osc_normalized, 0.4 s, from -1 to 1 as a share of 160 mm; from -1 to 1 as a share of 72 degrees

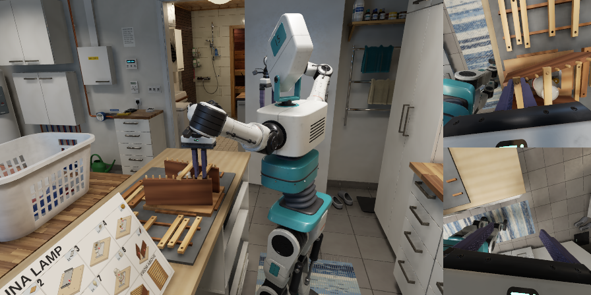R 349 -368 322, 0 0 -100, 0 -100 0, 128. L 287 321 172, 0 0 -100, 92 38 0, 20. Base. Camera -419 1098 647, 57 -75 -33, -80 -60 -3

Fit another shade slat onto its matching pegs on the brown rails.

[0.000, 0.000, 0.000, 0.000, 0.000, 0.000, -1.00, 0.000, -0.004, -0.005, -0.004, -0.002, -0.001, 0.45, 0.000, 0.000, 0.000]
